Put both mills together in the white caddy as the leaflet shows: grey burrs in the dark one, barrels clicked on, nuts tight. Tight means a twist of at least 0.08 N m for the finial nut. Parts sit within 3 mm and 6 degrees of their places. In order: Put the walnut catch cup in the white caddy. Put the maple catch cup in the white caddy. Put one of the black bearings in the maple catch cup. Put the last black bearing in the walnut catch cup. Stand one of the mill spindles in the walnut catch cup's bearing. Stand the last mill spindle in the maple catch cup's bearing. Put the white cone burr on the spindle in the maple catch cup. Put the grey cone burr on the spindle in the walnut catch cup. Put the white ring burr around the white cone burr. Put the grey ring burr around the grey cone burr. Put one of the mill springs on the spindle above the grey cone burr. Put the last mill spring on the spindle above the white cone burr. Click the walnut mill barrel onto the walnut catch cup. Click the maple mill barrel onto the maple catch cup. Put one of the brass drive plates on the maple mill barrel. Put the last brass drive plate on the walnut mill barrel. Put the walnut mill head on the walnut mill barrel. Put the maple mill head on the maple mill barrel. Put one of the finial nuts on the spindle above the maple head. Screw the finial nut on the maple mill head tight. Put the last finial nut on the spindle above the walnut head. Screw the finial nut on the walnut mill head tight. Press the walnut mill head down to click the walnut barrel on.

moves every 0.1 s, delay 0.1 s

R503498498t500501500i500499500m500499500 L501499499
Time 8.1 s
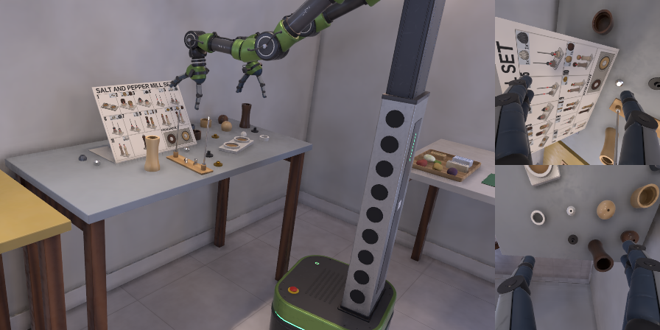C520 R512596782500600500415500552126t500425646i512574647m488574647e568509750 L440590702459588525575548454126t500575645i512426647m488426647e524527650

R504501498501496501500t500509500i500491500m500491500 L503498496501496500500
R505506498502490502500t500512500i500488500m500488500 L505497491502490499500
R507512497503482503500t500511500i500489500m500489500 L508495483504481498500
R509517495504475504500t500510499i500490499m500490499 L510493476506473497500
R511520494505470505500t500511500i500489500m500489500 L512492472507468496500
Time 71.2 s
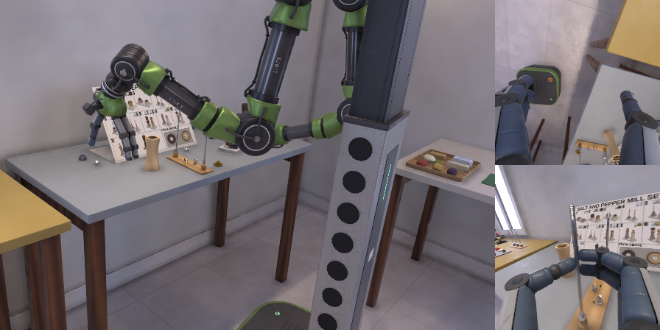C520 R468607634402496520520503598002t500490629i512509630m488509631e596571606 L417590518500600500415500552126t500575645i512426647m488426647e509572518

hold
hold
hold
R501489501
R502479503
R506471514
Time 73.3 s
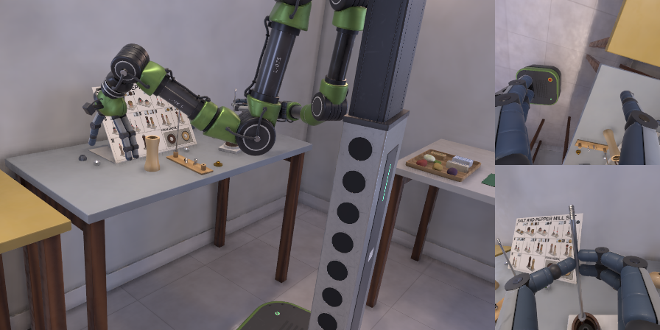C520 R491596705407498536536498593002t500489629i512509630m488508630e577572623 L417590518500600500415500552126t500575645i512426647m488426647e509572518

R501502501500501500500
hold
hold
hold
R501501499
R501503499
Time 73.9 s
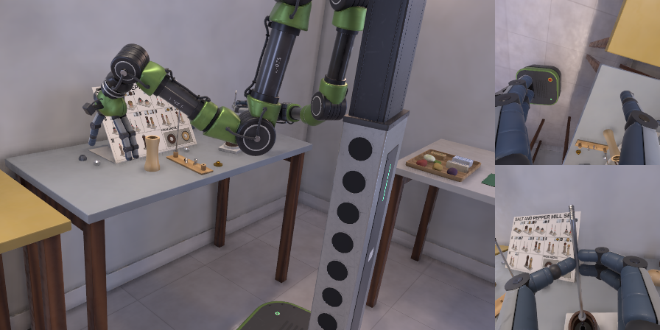C520 R492598706407498537537498593002t500489629i512509630m488508630e577572624 L417590518500600500415500552126t500575645i512426647m488426647e509572518

R502505499
R502506499
R502506499
R501507499
R501506500
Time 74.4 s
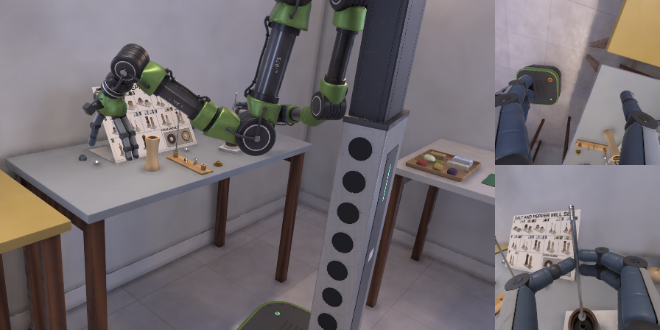C520 R492600706407498537537498593002t500489629i512509630m488508630e577572625 L417590518500600500415500552126t500575645i512426647m488426647e509572518

R501507500
R501507499
R501507499
R501507499
R501507500
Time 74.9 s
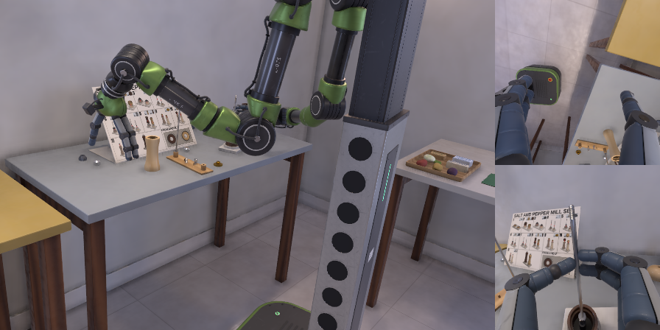C520 R492603706407498537537498593002t500489629i512509630m488508630e576572626 L417590518500600500415500552126t500575645i512426647m488426647e509572518

R501506500
R501506500
R500506500
R500504500
hold
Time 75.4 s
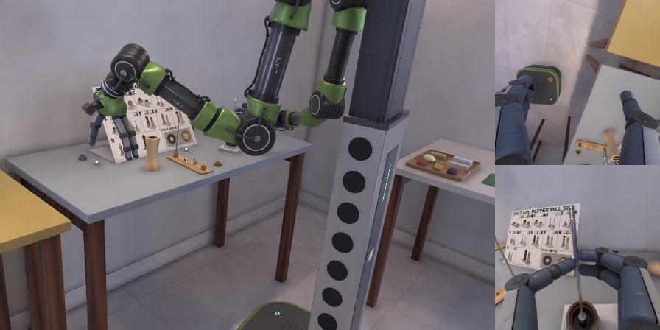C520 R492606706407498537537498593002t500489629i512509630m488508630e576572627 L417590518500600500415500552126t500575645i512426647m488426647e509572518

R501500499
hold
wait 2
Rt500503499i500498499m500498499
Rt500501500i500499500m500499500
Rt500499500i500501500m500501500
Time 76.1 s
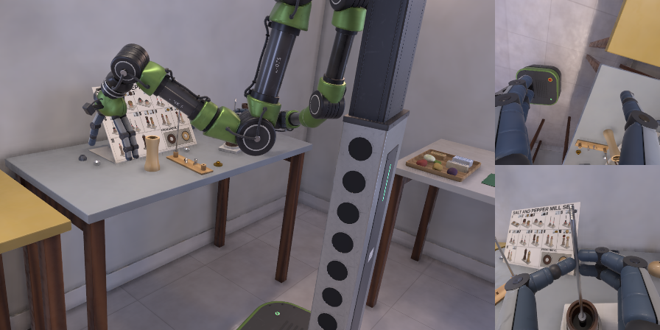C520 R492606706407498537537498593002t500489630i512509630m488508630e576572627 L417590518500600500415500552126t500575645i512426647m488426647e509572518

Rt500498500i500502500m500502500
Rt500497500i500504500m500504500
Rt500496500i500505500m500505500
Rt500489499i500511500m500511500
Rt500485499i500516500m500516500
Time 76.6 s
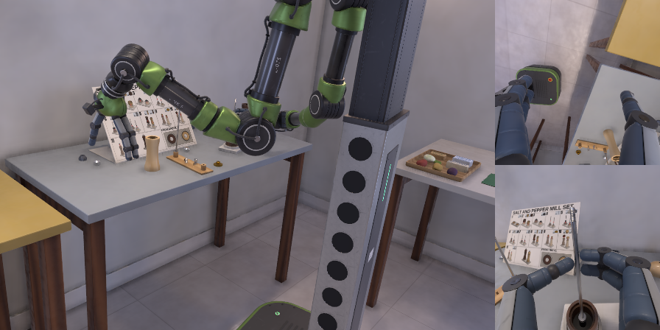C520 R492606706407498537537498593009t500486630i512512630m488512630e576572627 L417590518500600500415500552126t500575645i512426647m488426647e509572518

hold
Rt500492500
hold
hold
hold
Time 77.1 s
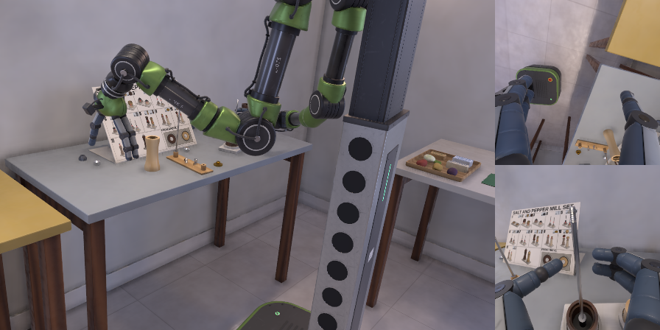C520 R492606706407498537537498593040t500471629i512528630m488528630e576572627 L417590518500600500415500552126t500575645i512426647m488426647e509572518

hold
R502500499
R507498497
R515497494
R521495492
R524495490
R521495484
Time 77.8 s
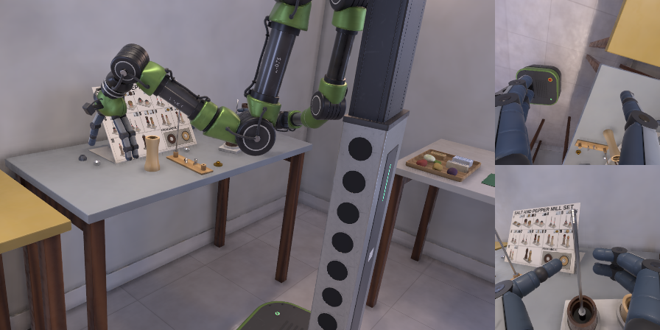C520 R495606704407498537537498593040t500471629i512528630m488528630e577572625 L417590518500600500415500552126t500575645i512426647m488426647e509572518

R513496478500500501500
R495498465
R476501454500499501500
R460502446500497501500
R453503444500495500500
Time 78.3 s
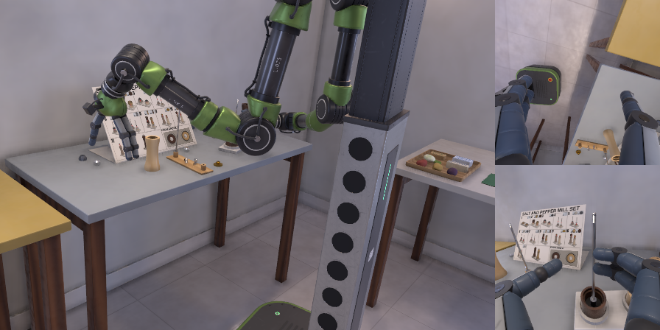C520 R497605694407498536536499593040t500471629i512528630m488528630e580573614 L417590518500600500415500552126t500575645i512426647m488426647e509572518

R449504445500492500500
R446505448500491500500
R442506451499490501500
R439505455499491502500
R438505460498493502500
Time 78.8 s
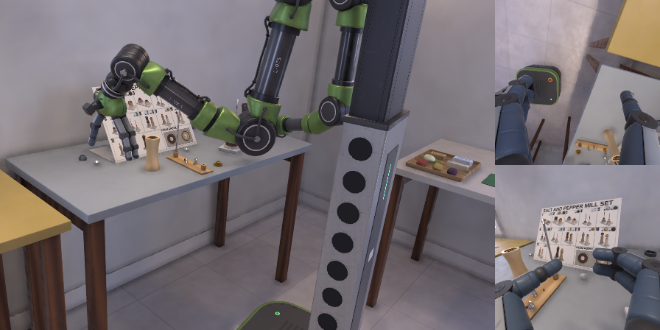C520 R475607672404498528528499596040t500471629i512528630m488528630e582573611 L417590518500600500415500552126t500575645i512426647m488426647e509572518

R440504466498494502500
R449503478
R460502489
R476501497
hold
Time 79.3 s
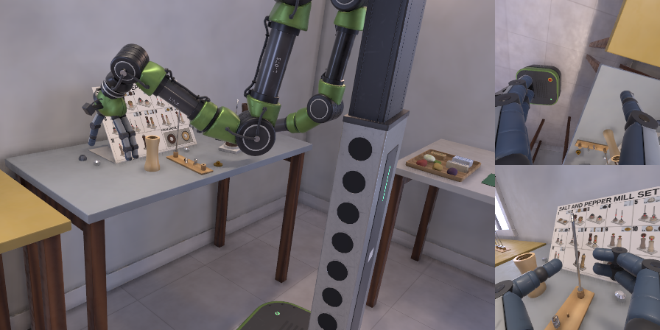C520 R452608660402496521521502598040t500471629i512528630m488528630e572572620 L417590518500600500415500552126t500575645i512426647m488426647e509572518

R497500501
hold
hold
hold
R493500502t500505500i500495500m500495500
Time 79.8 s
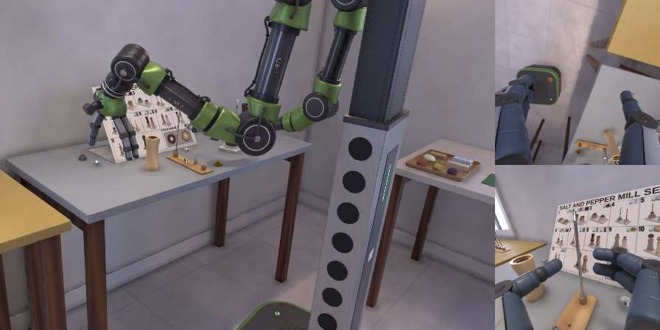C520 R449609660402496520520502598040t500471629i512528630m488528630e570572621 L417590518500600500415500552126t500575645i512426647m488426647e509572518

R486501503
R479502505t500502500i500498500m500499500
R477502505t500502499i500498500m500498500
R478502505t500501500i500500501m500500501
R482501503t500503499i500498500m500498500
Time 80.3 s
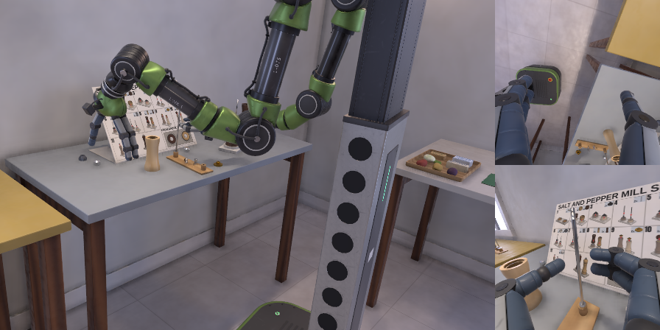C520 R442610662402496520520502598033t500475629i512524630m488524630e564571625 L417590518500600500415500552126t500575645i512426647m488426647e509572518

R489500502t500504499i500497499m500497499
Rt500500501i500499500m500499500
Rt500499501
R501499500
hold
hold
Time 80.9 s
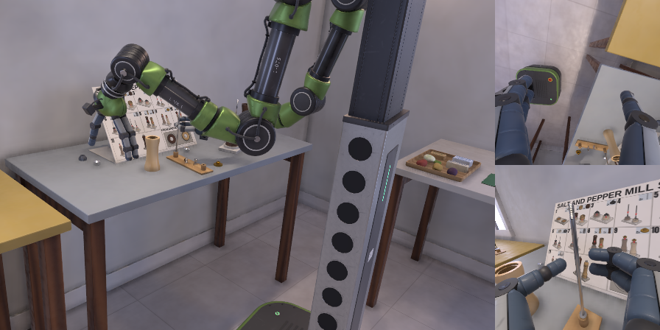C520 R438610662402496520520502598030t500476629i512523631m488523631e559569628 L417590518500600500415500552126t500575645i512426647m488426647e509572518

Rt500505500i500495500m500495500
hold
Rt500505500i500495500m500495500
R501500500t500505500i500495500m500495500
Rt500505500i500495500m500495500
Rt500505500i500495500m500495500
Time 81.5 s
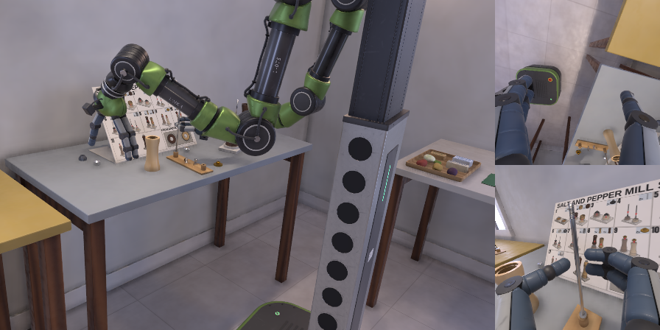C520 R438610662402496520520502598017t500483629i512517631m488517631e559569628 L417590518500600500415500552126t500575645i512426647m488426647e509572518

R501499500t500505500i500495500m500495500
Rt500505500i500495500m500495500
Rt500505500i500495500m500495500
Rt500505500i500495500m500495500
Rt500500499i500499500m500497500
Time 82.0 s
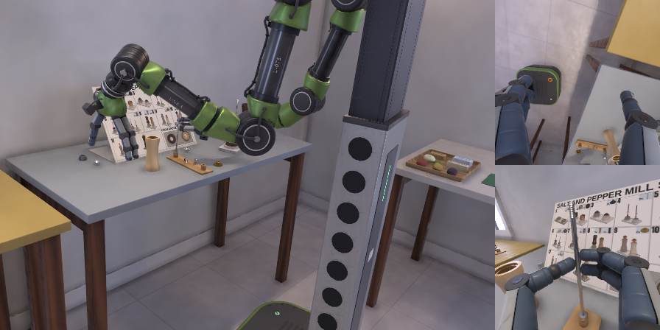C520 R438610662402496520520502598004t500489630i512510631m488510631e559569628 L417590518500600500415500552126t500575645i512426647m488426647e509572518

Rt500502498i500499498m500499498
Rt500504496i500497497m500497497
Rt500505497i500497498m500498498
hold
hold
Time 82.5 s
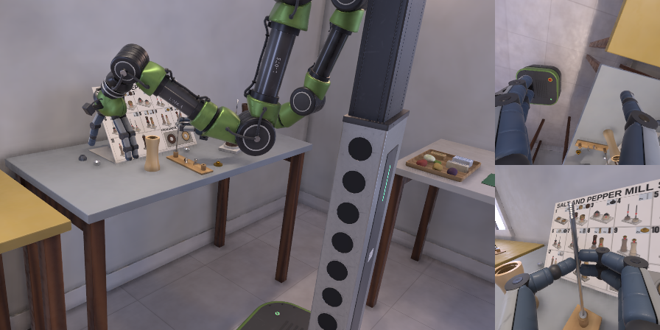C520 R438610662402496520520502598002t500490629i512509630m488509630e559569628 L417590518500600500415500552126t500575645i512426647m488426647e509572518

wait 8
R501496500
R501493500
R501489500
R502488500
R502490500
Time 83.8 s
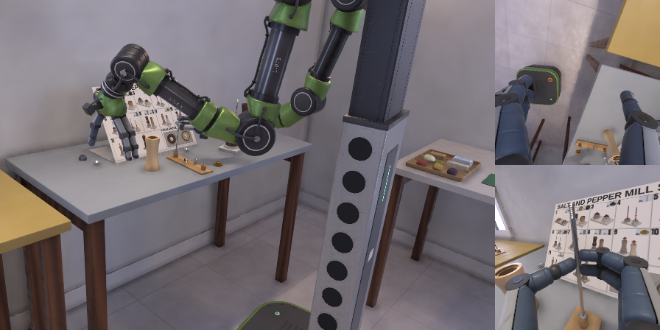C520 R438609662402496520520502598002t500490629i512509630m488509630e560569627 L417590518500600500415500552126t500575645i512426647m488426647e509572518

R502494500
hold
hold
hold
R502489500
R503478501
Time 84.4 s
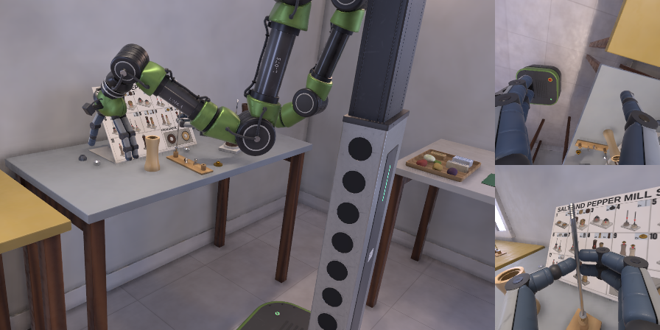C520 R438606662402496520520502598002t500490629i512509630m488509630e561570626 L417590518500600500415500552126t500575645i512426647m488426647e509572518

R509466509500503501500
R518461520499505501500
R530462535499509500500
R540465547500511500500
R548468555500512499500
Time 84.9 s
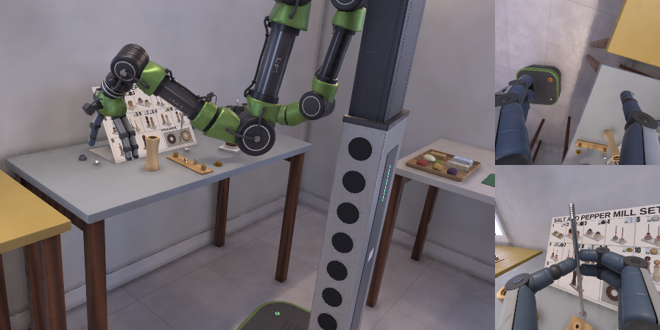C520 R443594668403496525525502597002t500490629i512509630m488509630e568571623 L417590518500600500415500552126t500575645i512426647m488426647e509572518

R552471557501510498500t500503499m500497499
R554473557501508497500
R555475557501506497500
R556477557501506497500
R556480557501505497500
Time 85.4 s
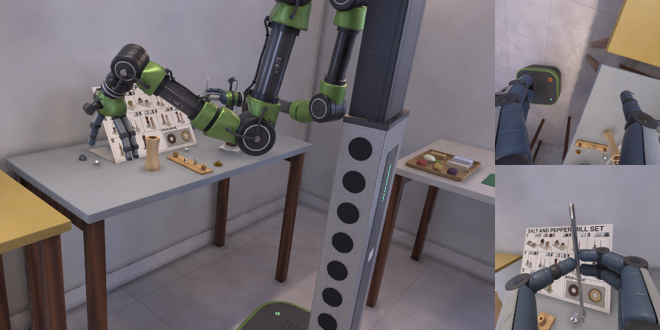C520 R464583691407499537537500593002t500490629i512509630m488509630e576572620 L417590518500600500415500552126t500575645i512426647m488426647e509572518

R556487558500506497500
R556496558500506497500
R554511557500507498500
R551524555500507500500
R546536550500507501500
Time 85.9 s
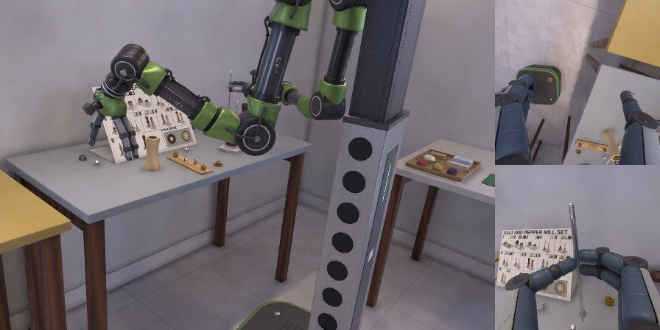C520 R487579715410503544544498590002t500490629i512509630m488509631e576572625 L417590518500600500415500552126t500575645i512426647m488426647e509572518

R541542543500507502500
R529540530500506501500
R517534517
R508522507500502500500
hold
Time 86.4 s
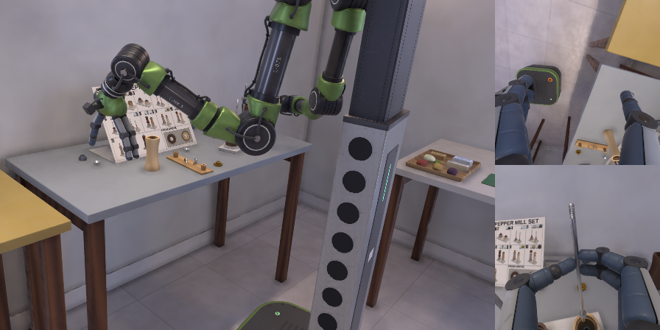C520 R502594731414501552552499586002t500490629i512509630m488509631e576570636 L417590518500600500415500552126t500575645i512426647m488426647e509572518

hold
hold
hold
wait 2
R500502499
R500504499
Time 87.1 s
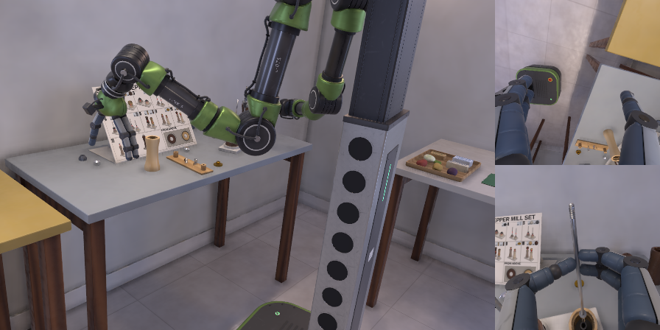C520 R503597732415501552552499585002t500490629i512509630m488509631e576570637 L417590518500600500415500552126t500575645i512426647m488426647e509572518

R500506499
R501506499
R501506499
R501507499
R501506499
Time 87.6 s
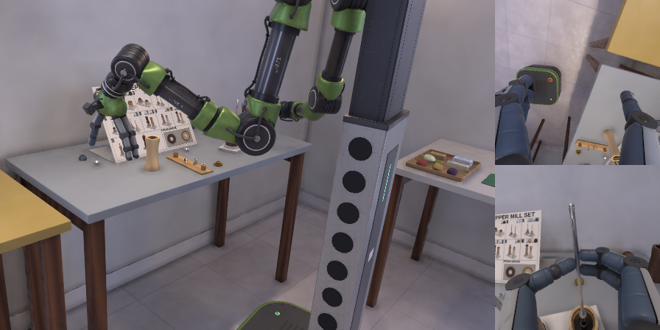C520 R503600731415501552552499585002t500490629i512509630m488509631e576569638 L417590518500600500415500552126t500575645i512426647m488426647e509572518

R501507499
R501506499
R501506500
R501506500
R501507499
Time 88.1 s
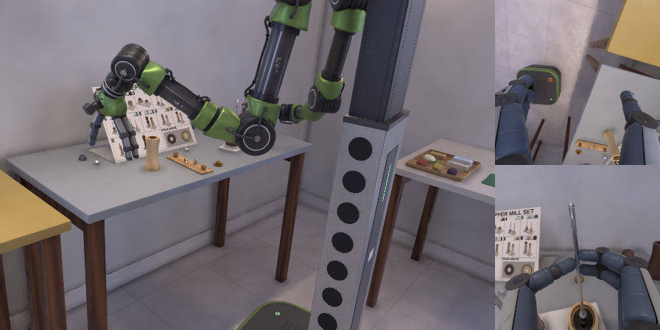C520 R503603731415501552552499585002t500490629i512509630m488509631e575569639 L417590518500600500415500552126t500575645i512426647m488426647e509572518

R500507499
R500507499
R500507499
R501505499
R501503499
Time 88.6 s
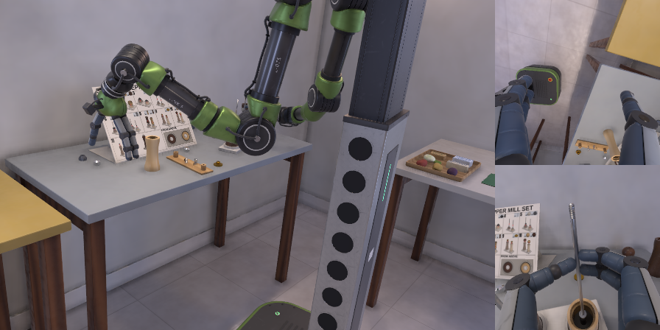C520 R503606731415501552552499585002t500490629i512509630m488509631e575569641 L417590518500600500415500552126t500575645i512426647m488426647e509572518

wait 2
Ri500498499m500497498
Rt500501499i500499499m500499499
Rt500499500i500501500m500501500
Rt500498500i500502500m500502500
Rt500497500i500503500m500503500
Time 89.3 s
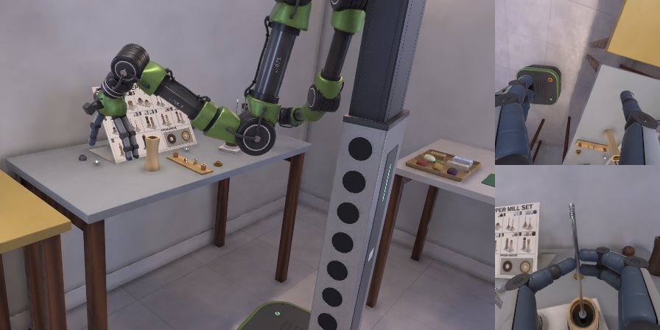C520 R503607731415501552552499585003t500490629i512510630m488510630e575568641 L417590518500600500415500552126t500575645i512426647m488426647e509572518

Rt500496500i500504500m500504500
Rt500491500i500509500m500509500
Rt500484500i500516500m500516500
hold
hold
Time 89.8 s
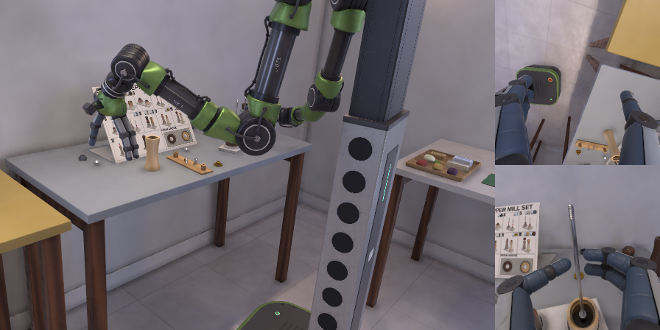C520 R503607731415501552552499585021t500480629i512519630m488518631e575568641 L417590518500600500415500552126t500575645i512426647m488426647e509572518

hold
hold
hold
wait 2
R505499497
R512497494
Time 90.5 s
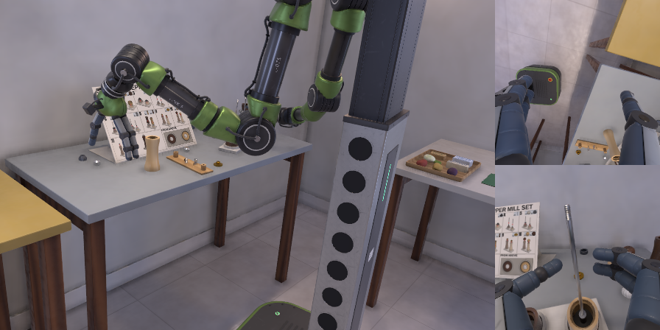C520 R503607731415501552552499585040t500471629i512528630m488528631e575568641 L417590518500600500415500552126t500575645i512426647m488426647e509572518

R518496489
R523495487
R523495486
R522496486
R516497490
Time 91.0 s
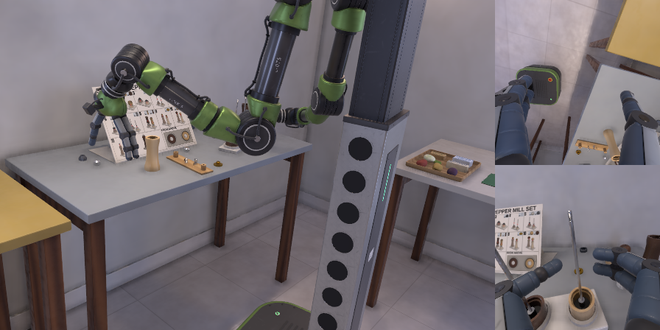C520 R510606727415502552552499585040t500471629i512528630m488528631e577570635 L417590518500600500415500552126t500575645i512426647m488426647e509572518

R510498494
hold
hold
hold
B501500499
B506502492
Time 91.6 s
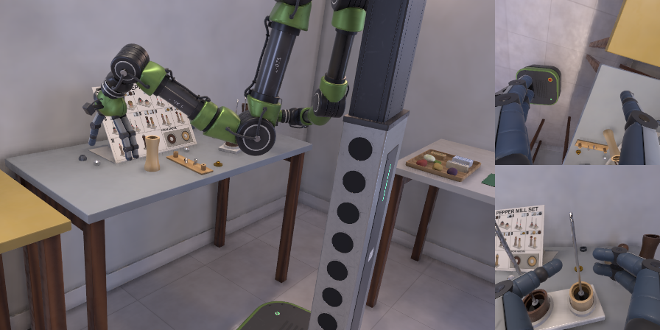C520 R513605725415502552552499585040t500471629i512528630m488528631e579571632 L417590518500600500415500552126t500575645i512426647m488426647e509572518

B516505481
B527509468
B537512456
B546514446
B553515439
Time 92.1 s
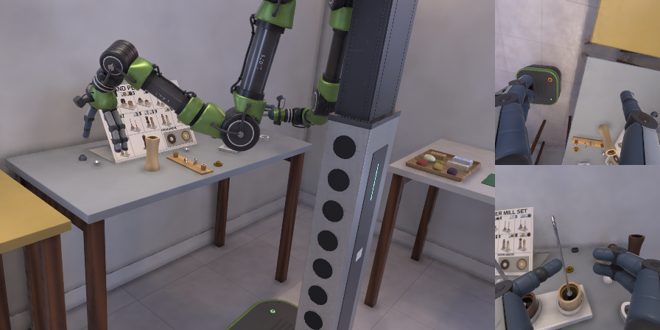C520 R519605731420501560560499580040t500471629i512528630m488528631e575571633 L405589533500600500420500560126t500575645i512426647m488426647e495572526

B557515434
B558516431
R502500500 B558516430
B555515433
B551514439
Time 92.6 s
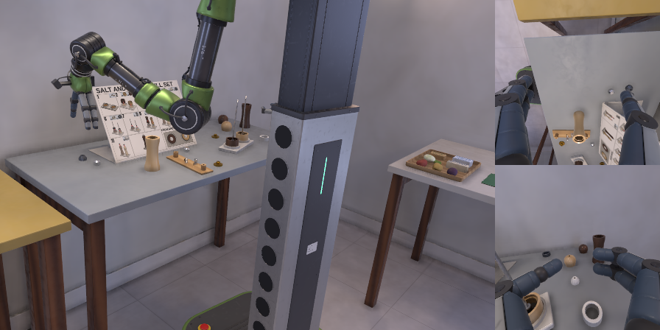C520 R532605749436502577577499564040t500471629i512528630m488528631e564571640 L374590585500600500436501577126t500575645i512426647m488426647e461572555

B544513448
B536511457
B526508469
B515505481
hold
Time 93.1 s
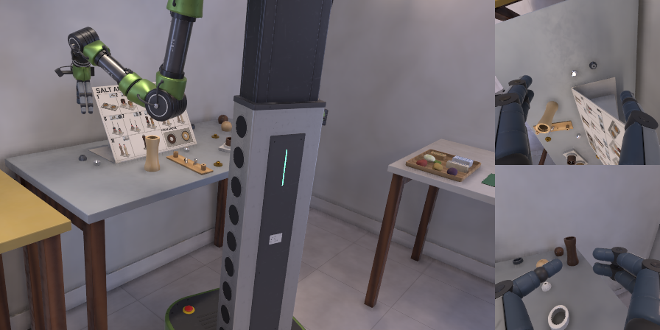C520 R546605760451502587587499549040t500471629i512528630m488528631e558571646 L360590626500600499451501587126t500575645i512426647m488426647e441572581

hold
hold
hold
hold
hold
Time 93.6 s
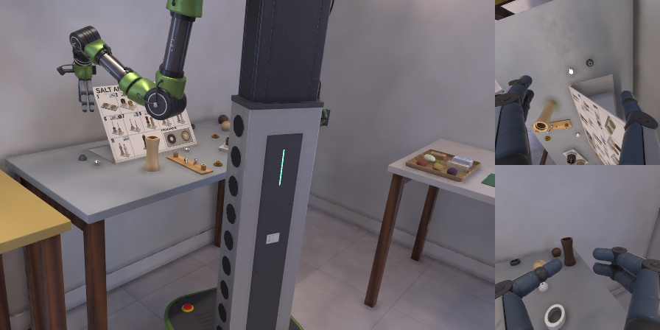C520 R548605759452501588588499548040t500471629i512528630m488528631e558571646 L361590628500600500452500588126t500575645i512426647m488426647e440572582

hold
hold
hold
R498500499505497497500t500501500i500499500m500499500
R495502500510493493500t500503499i500498500m500497500
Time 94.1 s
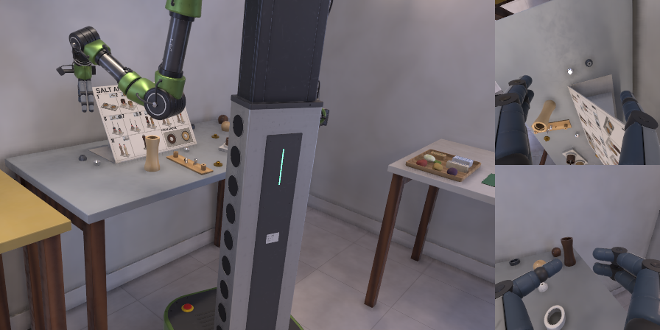C520 R548605760452501588588499548040t500471629i512528630m488528631e557571646 L361590628500600500452500588126t500575645i512426647m488426647e440572583

R491505502516488488500t500501500i500499500m500499500
R489506502521484485500
R487507502524482483500
R487507502525481482500
R487507502525481482500
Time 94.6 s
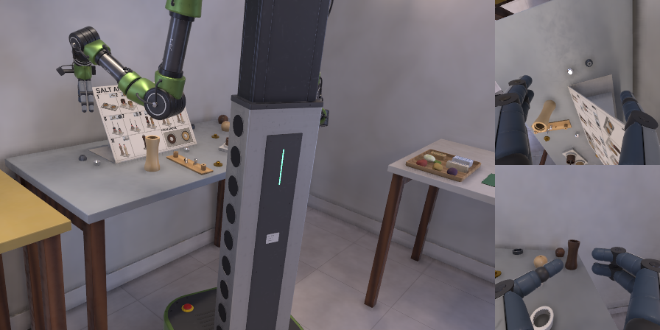C520 R544607760438492578577474558038t500472629i512527630m488527631e561568656 L360590629500600500452500588126t500575645i512426647m488426647e440572583

R487506502525481482500
R487505502525481482500
R487505502526481482500
R487505502526481482500
R487505502526481482500
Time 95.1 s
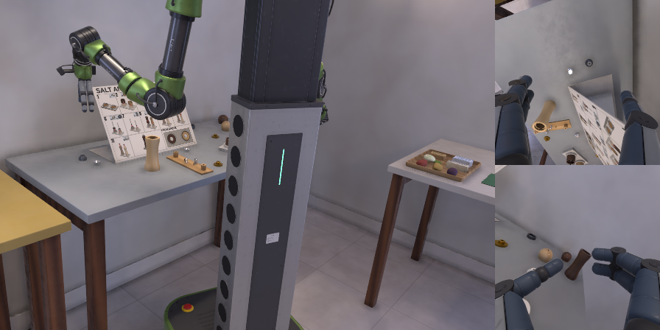C520 R538610761417486554549435558038t500472629i512527630m488527631e566561672 L361590629500600500452500588126t500575645i512426647m488426647e440572582

R486505502526481482500
R486506502525482482500
R486506502525482482500
R486506502526482482500
R486506502526481482500
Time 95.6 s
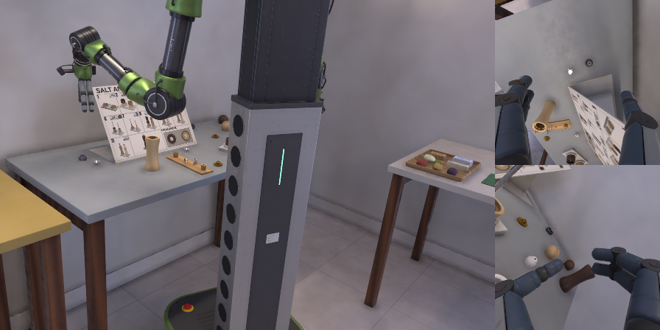C520 R532613762404495526515409538038t500472629i512527630m488527631e567554683 L361590629500600500452500588126t500575645i512426647m488426647e440572582

R486505503526481482500
R486505503526481482500
R485506502526482482500
R485507502526482483500
R485507502526482483500
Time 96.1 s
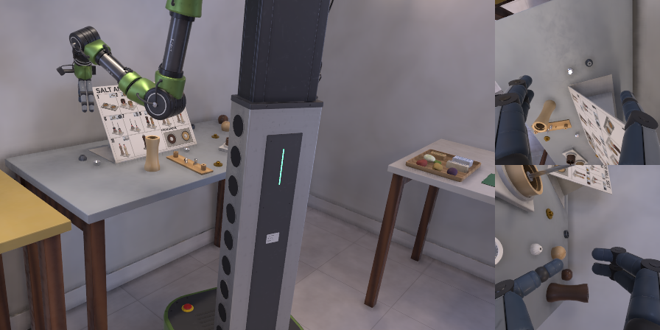C520 R526616763401515501485401501038t500472629i512527630m488527631e562553686 L361590629500600500452500588126t500575645i512426647m488426647e440572582

R485507502526482483500
R484508502526482482500
R484508502526482482500
R483508502526482482500
R483508502526482483500
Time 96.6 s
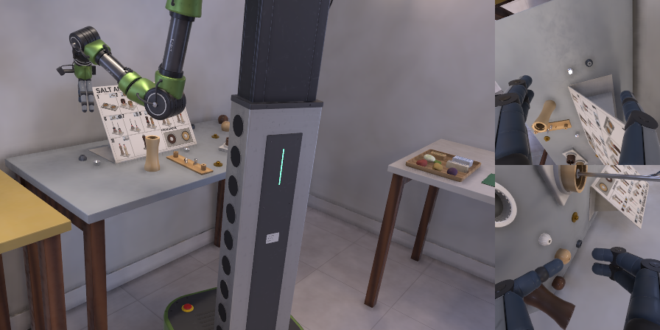C520 R520620764411543486466415460038t500472629i512527630m488527631e555557682 L361590629500600500452500588126t500575645i512426647m488426647e440572582

R483509501526482483500
R483509502526482483500
R483510501526482483500
R482510502526482483500
R482511501526482483500
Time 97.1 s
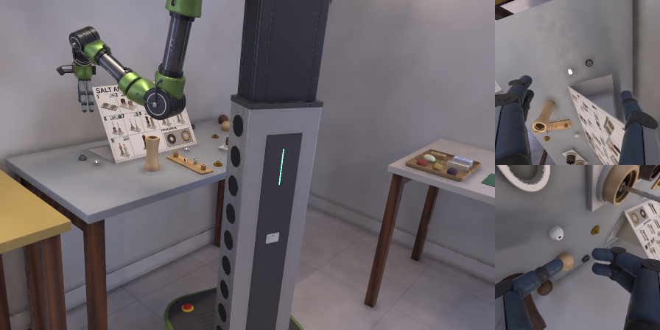C520 R513625765429569486463446424038t500472629i512527630m488527631e549561675 L361590628500600500452500588126t500575645i512426647m488426647e440572582

R482514501527482483500
R483518500526483484500
R487523499520487487500
R492524499513492492500
R496519499507496496500
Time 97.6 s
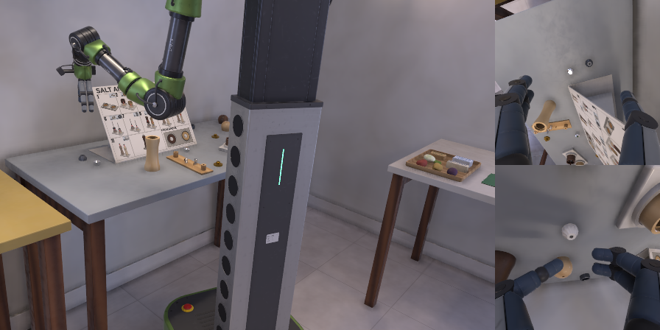C520 R506632766450587498477485404038t500472629i512527630m488527631e544565666 L360590628500600500452500588126t500575645i512426647m488426647e440572582

hold
hold
R501500499
hold
hold
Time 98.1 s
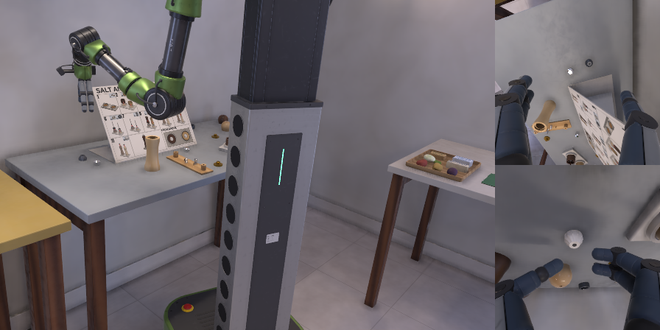C520 R505637766454589502480492402038t500472629i512527630m488527631e543566665 L361590628500600500452500588126t500575645i512426647m488426647e440572582

R501508499
R500516500
R500521500
R500520500
R501514499
R501507499500500500500
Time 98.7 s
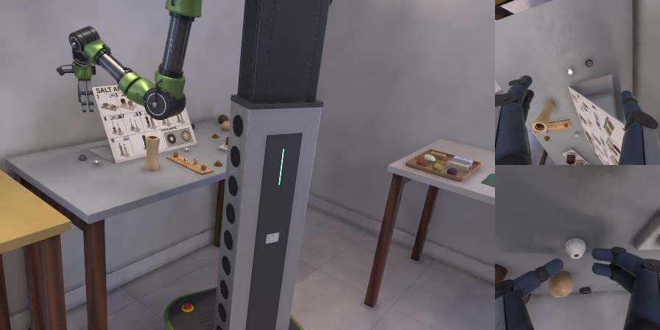C520 R505643766454589502480491402038t500472629i512527630m488527631e543565667 L361590628500600500452500588126t500575645i512426647m488426647e440572582

hold
hold
hold
R500501499t500508500i500492500m500492500
R500502499t500512500i500488500m500488500
Rt500512500i500488500m500488500
